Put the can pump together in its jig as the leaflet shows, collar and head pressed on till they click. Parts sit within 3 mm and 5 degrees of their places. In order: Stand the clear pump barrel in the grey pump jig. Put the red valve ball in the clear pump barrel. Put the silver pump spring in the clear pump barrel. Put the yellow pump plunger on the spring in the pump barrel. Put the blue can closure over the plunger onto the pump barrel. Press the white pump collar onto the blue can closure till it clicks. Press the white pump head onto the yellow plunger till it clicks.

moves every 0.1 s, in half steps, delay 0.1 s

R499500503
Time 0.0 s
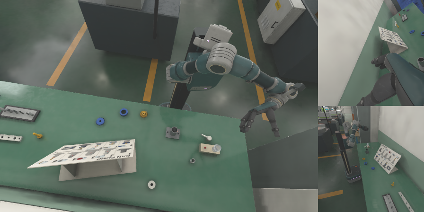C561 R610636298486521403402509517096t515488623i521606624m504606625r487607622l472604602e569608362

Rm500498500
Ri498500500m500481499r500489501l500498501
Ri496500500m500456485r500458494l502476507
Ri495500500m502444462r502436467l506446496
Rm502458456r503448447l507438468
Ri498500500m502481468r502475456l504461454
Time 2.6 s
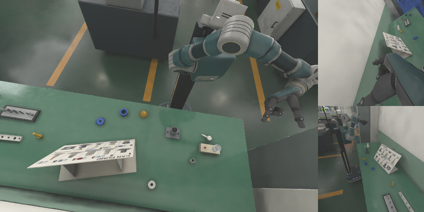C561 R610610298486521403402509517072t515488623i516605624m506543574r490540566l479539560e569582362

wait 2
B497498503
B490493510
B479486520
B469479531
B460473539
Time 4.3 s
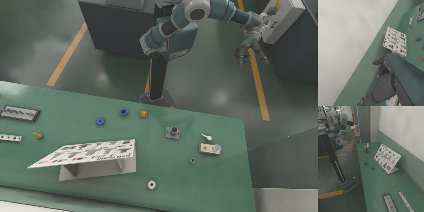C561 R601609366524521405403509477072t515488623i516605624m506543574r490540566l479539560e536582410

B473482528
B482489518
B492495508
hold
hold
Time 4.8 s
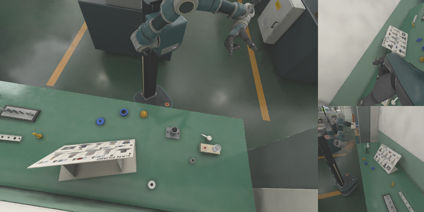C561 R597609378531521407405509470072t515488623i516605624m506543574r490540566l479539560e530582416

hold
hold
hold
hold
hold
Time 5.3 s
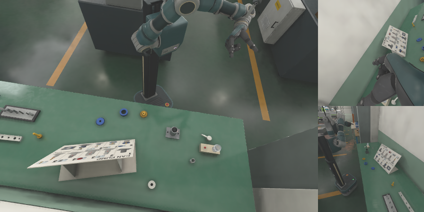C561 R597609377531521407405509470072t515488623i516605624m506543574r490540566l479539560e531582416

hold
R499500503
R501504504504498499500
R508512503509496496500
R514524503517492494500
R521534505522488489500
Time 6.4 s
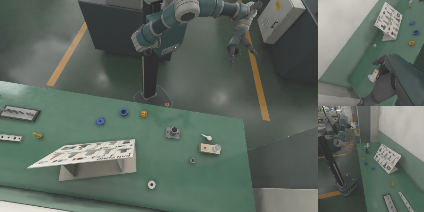C561 R608624381549544425414535464072t515488623i516605624m506543574r490540566l479539560e531586404

R551552544568482465500
R554542550575486460500
R554526556582488457500
R553504559587492453500e488562414
R551482553595498451500e487574411
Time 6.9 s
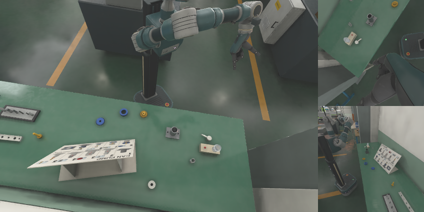C561 R624634396576558471439579496072t515488623i516605624m506543574r490540566l479539560e529597385

R548462541600504448500e483584412
R545444528606510448500
R544436515612518450500
R544438502614524456500
R542446492611526461500
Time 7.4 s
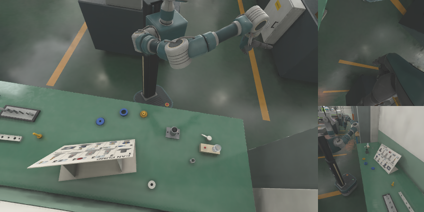C561 R635622403594534502473570566072t515488623i516605624m506543574r490540566l479539560e526619366

R539452479612528467500
R534456459612530474500e488604464
R527460436615532477500e487604471
R518468409617534481500e482606477
R509484385619534482500e481612484
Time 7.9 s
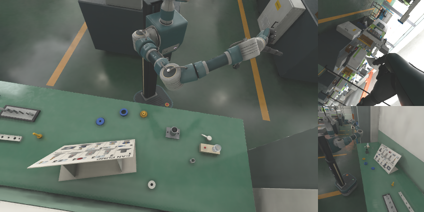C561 R644609389599509495508475597072t515488623i516605624m506543574r490540566l479539560e522644358

R500500363620534484500
R494522350618534484500
R488544348615536488500
R486562358609536488500
R485574377603534488500e487574511
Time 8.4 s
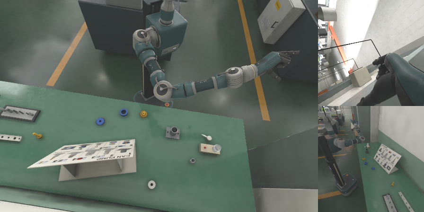C561 R642614355597512477520409535072t515488623i516605624m506543574r490540566l479539560e517667356

R487584395594532489500e497560514
R485590411588532489500e499548513
R481598424584534491500e501544515
R477606434580536491500e501540515
R471610442574536491500e501536515
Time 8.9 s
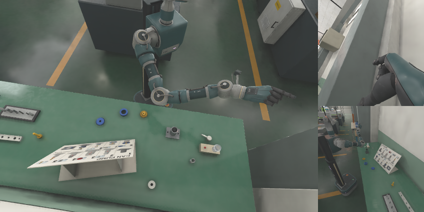C561 R637637329590527467510411455072t515488623i516605624m506543574r490540566l479539560e515680359

R466614451570536492500e499534515
R459614460565538492500e499530513
R453616467560540494500e497530514
R446618472556540495500e494532513
R439616474552540497500e491532514
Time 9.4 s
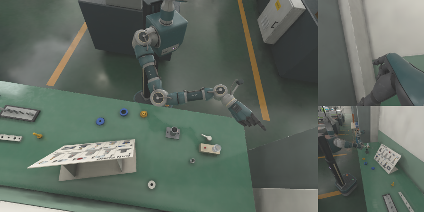C561 R627666316581541459483450415072t515488623i516605624m506543574r490540566l479539560e513688363

R432614479549538498500e488532513
R429610482543538500500e485530512
R429606489539536502500e485530510
R433594494536534503500e485526512
R437582497529530504500e487522510
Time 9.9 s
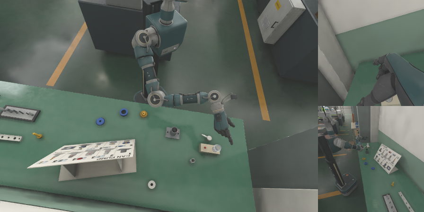C561 R609695311568557454454485413072t515488623i516605624m506543574r490540566l479539560e509696366

R444570500526526505500e487518510
R452558504521522505500e490516508
R465542503514516503500e494512507
R476530505510512503500e495508504
R486516503
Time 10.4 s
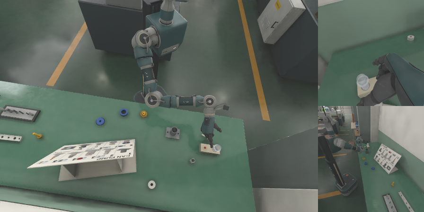C561 R596711310557568454437499422072t515488623i516605624m506543574r490540566l479539560e506700368

R495504504503504501500
hold
hold
hold
hold
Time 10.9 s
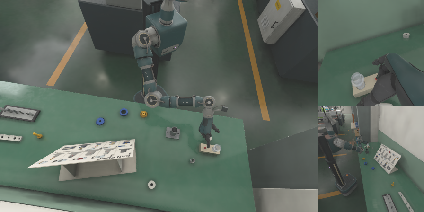C561 R595712311556569454436500423072t515488623i516605624m506543574r490540566l479539560e506700368

hold
R501498504
R501496504
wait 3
R510506487t500503501i500497501
R520514469500498500500t500509501i500492501
R527522459t500511501i500489501
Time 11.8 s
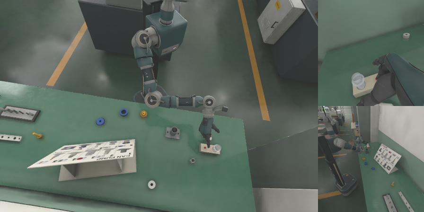C561 R596712309556569454436500423070t515489623i516604624m506543574r490540566l479539560e508700368

R528524461t500512500i500488500
R525522471t500511500i500487500
R522518479t500512500i500487500
R515514490t500514500i500487500
R509510495t500513500i500487500
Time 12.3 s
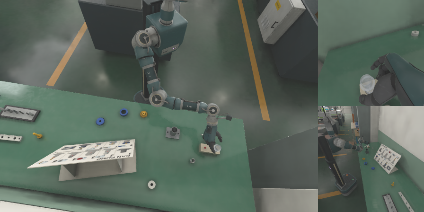C561 R603718300556569454437500423040t515508624i516583625m506543574r490540566l479539560e514698369

Rt500511500i500488500
Rt500509500i500489500
Rt500508500i500490500
Rt500509500i499496500
Rt500499500
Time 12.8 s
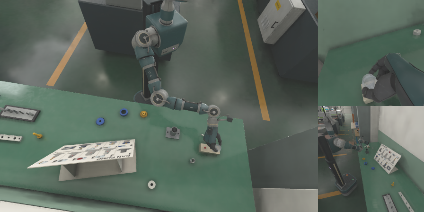C561 R603719300556569454437500423017t515523625i516567626m506543574r490540566l479539560e515697369

Rt500502499i500496499r500500499
Rt500505498i501491497m500500497r500500497l500500497
R499488503t500507498i501492498l501500497
R499468503t500509498i501492498m500500497r500500497
R495450504498502501500m500500497r500500497l501501498e499480485
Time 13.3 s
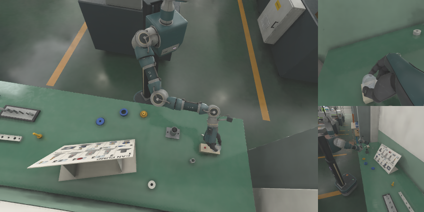C561 R603718300556569454437500423016t515523624i515565625m506543571r490540564l479539557e514697369

R487444510498504501500m500500497l501501498
R466444517500506500500t501508499m500500497r500500497l500500498
R440448528500506500500m500500497r500500497l500500498
R418456536500508500500
R404464541500510500500m500500497r500501497l500501498e427516490
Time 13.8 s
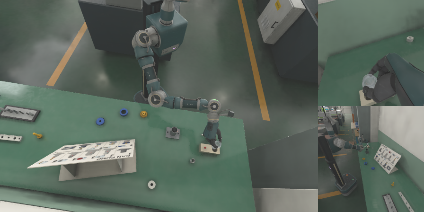C561 R595705303554569452434500425016t515524624i515566625m506543567r490540560l479540554e506697365

R401468543500510500500e425514490
R401472543501510502500e425512495
R401478545501510502500m500501498r500501499l500501498e426514498
R401478545500510500500e425510501
R400484545500510500500
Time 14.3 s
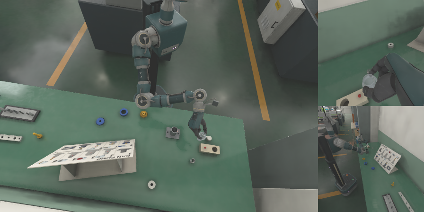C561 R567697315550569447427500431016t515524624i515566625m506544563r490541557l478542551e487700364

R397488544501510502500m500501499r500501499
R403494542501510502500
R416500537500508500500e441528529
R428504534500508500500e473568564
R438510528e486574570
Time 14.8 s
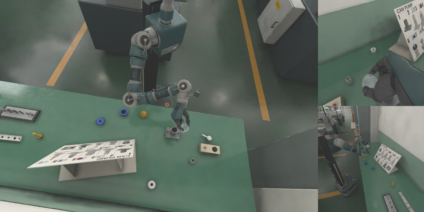C561 R546696323547568444423500436017t515524624i515566625m506545562r490542556l478542551e472707370

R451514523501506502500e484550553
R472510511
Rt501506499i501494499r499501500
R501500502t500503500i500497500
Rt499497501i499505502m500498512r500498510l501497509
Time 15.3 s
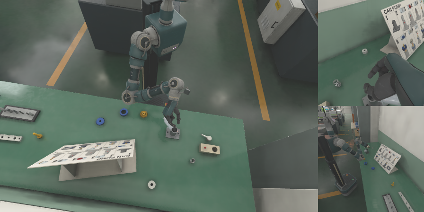C561 R538698326544569443421500439005t516532623i516558623m506545562r490543556l478542551e470713377

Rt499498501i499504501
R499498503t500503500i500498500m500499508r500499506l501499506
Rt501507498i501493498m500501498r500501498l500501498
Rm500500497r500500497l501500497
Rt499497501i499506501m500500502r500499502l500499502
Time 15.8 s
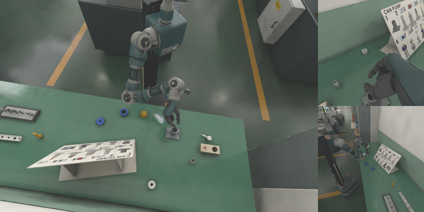C561 R538698326544569443421500439000t516535623i516557624m506543571r490541563l479540557e470713377

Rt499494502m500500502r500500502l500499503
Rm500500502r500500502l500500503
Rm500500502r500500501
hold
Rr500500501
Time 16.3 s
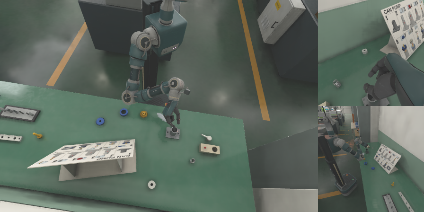C561 R538698326544569443421500439008t515530624i515564625m507543574r490540565l479539559e470713377

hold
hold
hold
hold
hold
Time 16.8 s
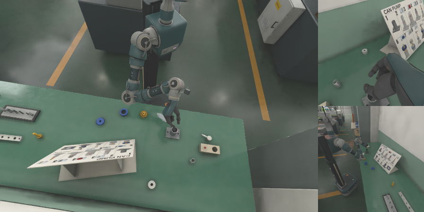C561 R538698326544569443421500439009t515530624i515564625m507543574r490540566l479539560e470713377

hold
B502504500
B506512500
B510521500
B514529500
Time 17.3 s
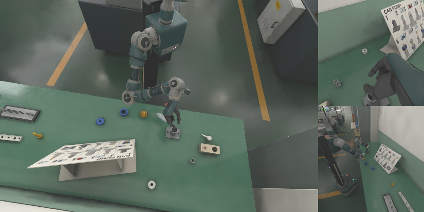C561 R540698326544569443421500439009t515530624i515564625m507543574r490540566l479539560e474713378

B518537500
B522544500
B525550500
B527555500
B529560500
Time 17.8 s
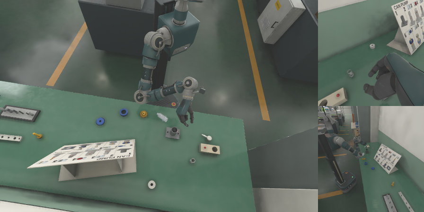C561 R563698329544569443421500439009t515530624i515564625m506543574r490540566l479539560e499713380

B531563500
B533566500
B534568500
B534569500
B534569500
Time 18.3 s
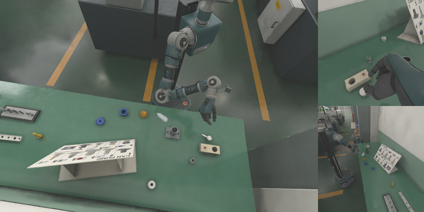C561 R599698333544569443421500439009t515530624i515564625m506543574r490540566l479539560e535713384

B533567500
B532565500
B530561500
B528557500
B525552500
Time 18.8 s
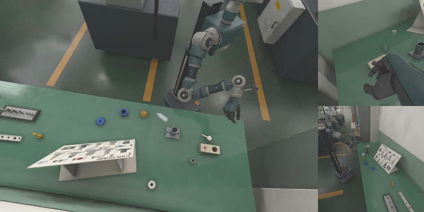C561 R635698337544569443421500439009t515530624i515564625m507543574r490540566l479539560e570713388

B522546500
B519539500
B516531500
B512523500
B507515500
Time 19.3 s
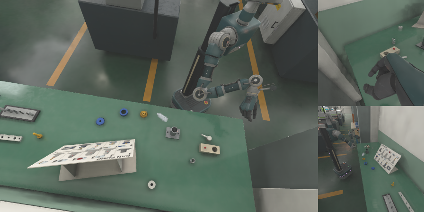C561 R659698339544569443421500439009t515530624i515564625m507543574r490540566l479539560e591713391

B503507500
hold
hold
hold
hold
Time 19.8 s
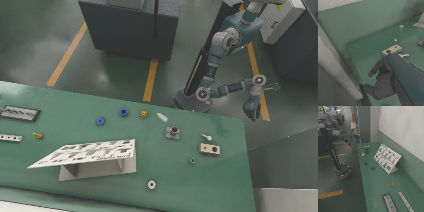C561 R660698340544569443421500439009t515530624i515564625m507543574r490540566l479539560e592713391

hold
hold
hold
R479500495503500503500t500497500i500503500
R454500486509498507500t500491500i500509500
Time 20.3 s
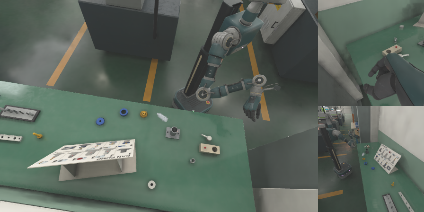C561 R660698339544570443421500439010t515529624i515564625m506543575r490540566l479539560e592713391

R427502466516496513500t500486500i500514500
R412504450522496517500t500483500i500517500e431466493
R402506439522496519500t500482500i500518500e425458490
R401504438522496519500t500482500i500518500e429456493
R397506439523494521500t500487500e435458497
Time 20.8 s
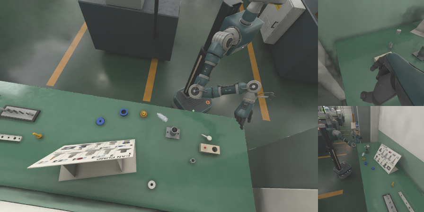C561 R638700327535584458423500436046t515506625i515589625m506543575r490540566l479539560e576706390

R397506443525494520500e437454499
R392510449523496521500e439454502
R392510454523496521500e441454503
R387512464521496522500
R387510473521496522500
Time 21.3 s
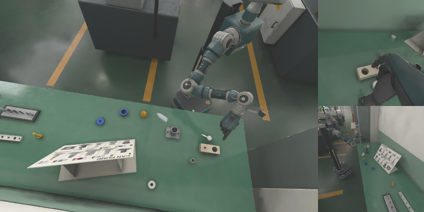C561 R610703315520595478426500432056t515498624i515595625m506543575r490540566l479539560e561694390

R385512486521496522500
R385512497521496522500
R384514511521494522500
R386514521521494522500
R388516533522496524500
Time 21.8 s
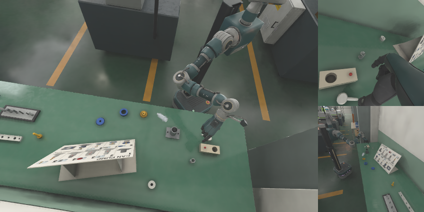C561 R577708316501600499430500429056t515498624i515595625m506543575r490540566l479539560e546684397

R393516539522496524500
R397516550522496524500
R400516558522496524500
R403518565522496524500
R407520570522494524500
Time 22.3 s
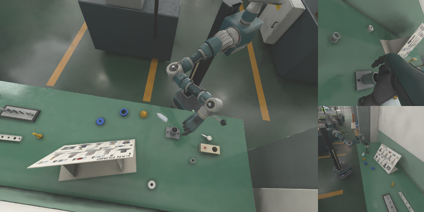C561 R554712328483597516432500426056t515498624i515595625m506543575r490540566l479539560e537682409

R410522571520494524500
R417522569518496523500e480512564
R430522553516498519500
R451518534512498515500
R473512515
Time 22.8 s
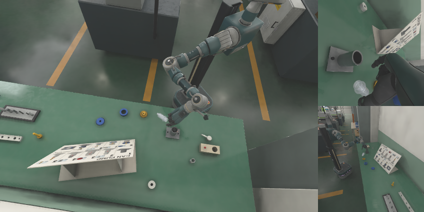C561 R533717342466589529435500424056t515498624i515595625m506543575r490540566l479539560e533685423

R491502505
hold
hold
hold
R495526510500498500500t500505500i500493500
R488552518t500511500i500488500
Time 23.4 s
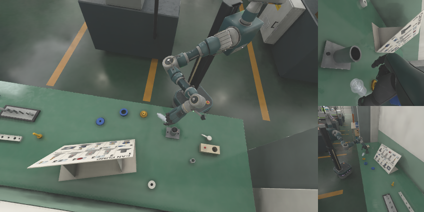C561 R533717342466589529435500424056t515498624i515595625m506543575r490540566l479539560e533686424

R483568524t500511500i500487500
R485562521501498502500t500511500i500487500
R489546515t500510500i500488500e499508520
R493528509t500510500i500488500
R498512505t500509500i500488500
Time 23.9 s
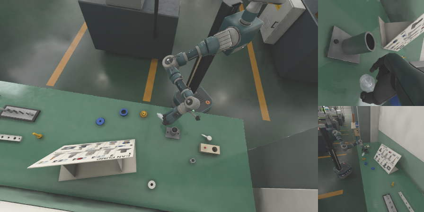C561 R529731347464589529437500423030t515514625i515575625m506543575r490540566l479539560e533690431

Rt500509500i500493500
R503498501t501510500i500495500
Rt501501500
Rt501503499i501492499m500500498r500500499l500500499
Rt500506498i501487497m500500497r500500497l500500497
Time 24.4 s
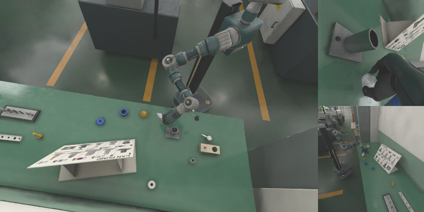C561 R529733347464589529437500423017t515523625i515567626m506543575r490540566l479539560e533690431

Rt500510498m500500497l501500497
R501488502t500514497i501488497m500500497r500500497
R502466499497502499500m500500497r500500497l501501497
R502452499493504494500m500500497
R502448499489508487500m500500497r500500497
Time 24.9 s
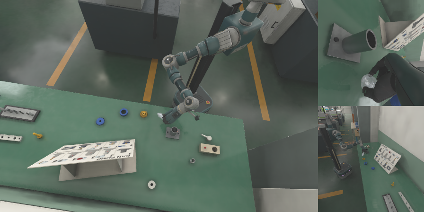C561 R529727346466590528436499423016t515523624i515564626m507543569r490540561l479540555e533690431

R501454497481512479500t501512497m500500497r500500497l500500498
R502458493478514476500
R503464492475514475500m500500497r500501497l500500498e511520506
R505466490475514475500
R506466489474516476500
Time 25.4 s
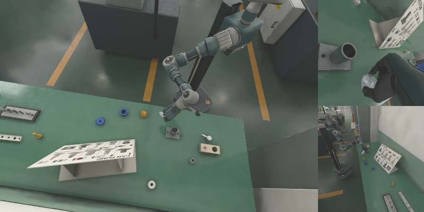C561 R530719345485598515428500430015t515523624i515564626m507543565r490541558l479540552e536695433

R506466489472516477500t501512498i502487496m500501498r499501499l500501499
R508468488472514477500
R508470486472514477500
R508470486470514477500t501512498m500501499r500502499l500501499
R508470486469516480500e520526503
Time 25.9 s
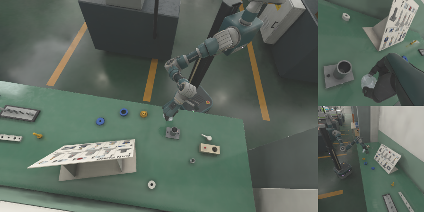C561 R532711340506599492420500440016t514523624i515564625m507544563r490542556l478541551e541702433

R510472487469516480500
R509472486469514480500
R510472487469514482500
R509472486468514483500
R511474485468514483500
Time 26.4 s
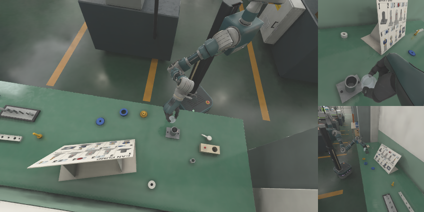C561 R534704336520591464413500451017t514523624i515564625m507545562r490543556l478542551e547710434

R513476484468514483500
R513476484466516485500
R514478482466516485500e534530500
R514484482467514487500
R514492480467514487500
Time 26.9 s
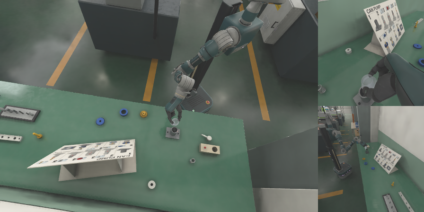C561 R537697330526574437407500462017t514523624i515564625m507545562r490543556l478542551e556718433

R513502484470512490500
R510510492476510494500
R504512499486506497500
hold
R501502502497500499500
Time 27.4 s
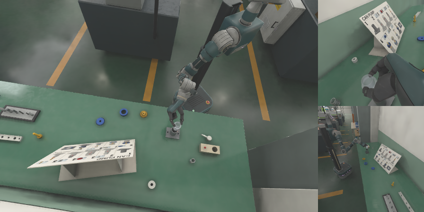C561 R539698327524558422405500470017t514523624i515564625m507545562r490543556l478542551e565724435

hold
hold
R500512504502500499500
R498526505504500499500
R498534505
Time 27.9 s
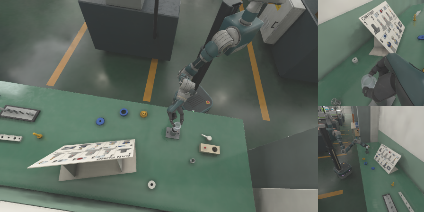C561 R539700327525558423405500470017t514523624i515564625m507545562r490543556l478542551e566725436

R501530504502500499500
R503526503
R503524501
R501530502
R501536502e508506516
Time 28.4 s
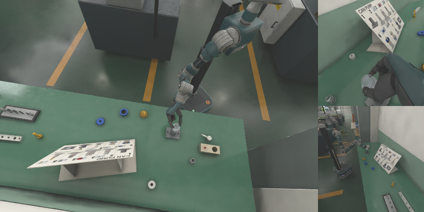C561 R539707327525559423405501470017t514523624i515564625m507545562r490543556l478542551e569727439

R501540502e509506518
R501538502e510506515
R501530502e511506511
R501522502e507504506
Re503502503
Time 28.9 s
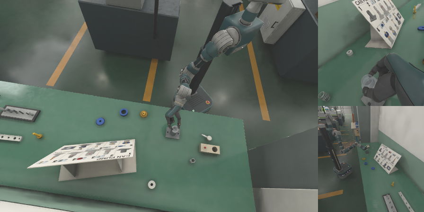C561 R539716327525559423405501470017t514523624i515564625m507545562r490543556l478542551e571728443

R503504501
R503498501
hold
hold
Rt501511498i501491498
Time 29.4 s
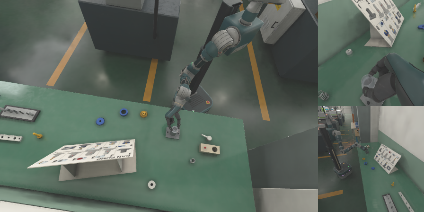C561 R539717327525559423405501470017t514523624i515564625m507545562r490543556l478542551e572728443

Rt501502500i500504501m500500502r500500501
Rt501489502i499521502m500498504r500499502l500499501
Rt500475501i500531501m499499506r500497506l500499503
Rt500470499i500532498m499500506r500498508l501498506
Ri501522496m500500506r500498507l501498507
